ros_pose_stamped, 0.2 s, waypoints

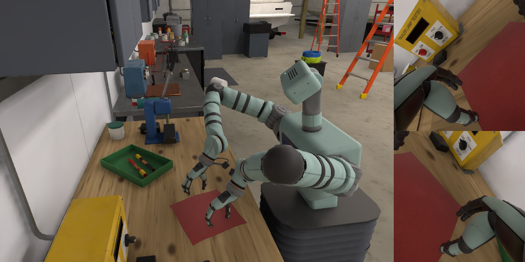R 485 -27 48, 1 0 -100, 94 34 1, 56, tips 13 5 105, 18 73 105, 3 73 105. L 425 145 48, 1 0 -100, -93 -36 -1, 55, tips 13 -5 105, 18 -73 106, 4 -73 105. Camera 566 845 727, -9 -90 -43, -99 12 -3
right_pose: {position: {x: 0.4845, y: -0.0268, z: 0.0485}, orientation: {x: 0.576, y: 0.818, z: 0.003, w: 0.005}}
right_gripper: {position: 0.0555}
right_thumb: {thumb_x: 0.0130, thumb_y: 0.0052, thumb_z: 0.1049}
right_index: {index_x: 0.0180, index_y: 0.0734, index_z: 0.1052}
right_middle: {middle_x: 0.0034, middle_y: 0.0733, middle_z: 0.1055}
left_pose: {position: {x: 0.4249, y: 0.1447, z: 0.0480}, orientation: {x: -0.825, y: 0.565, z: -0.003, w: 0.005}}
left_gripper: {position: 0.0553}
left_thumb: {thumb_x: 0.0128, thumb_y: -0.0055, thumb_z: 0.1047}
left_index: {index_x: 0.0177, index_y: -0.0735, index_z: 0.1055}
left_middle: {middle_x: 0.0035, middle_y: -0.0734, middle_z: 0.1053}

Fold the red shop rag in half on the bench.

right_pose: {position: {x: 0.4830, y: -0.0264, z: 0.0469}, orientation: {x: 0.576, y: 0.818, z: 0.003, w: 0.004}}
right_gripper: {position: 0.0554}
right_thumb: {thumb_x: 0.0130, thumb_y: 0.0056, thumb_z: 0.1048}
right_index: {index_x: 0.0180, index_y: 0.0736, index_z: 0.1052}
right_middle: {middle_x: 0.0035, middle_y: 0.0730, middle_z: 0.1056}
left_pose: {position: {x: 0.4247, y: 0.1448, z: 0.0468}, orientation: {x: -0.826, y: 0.563, z: -0.003, w: 0.005}}
left_gripper: {position: 0.0557}
left_thumb: {thumb_x: 0.0129, thumb_y: -0.0052, thumb_z: 0.1047}
left_index: {index_x: 0.0177, index_y: -0.0737, index_z: 0.1055}
left_middle: {middle_x: 0.0035, middle_y: -0.0735, middle_z: 0.1053}
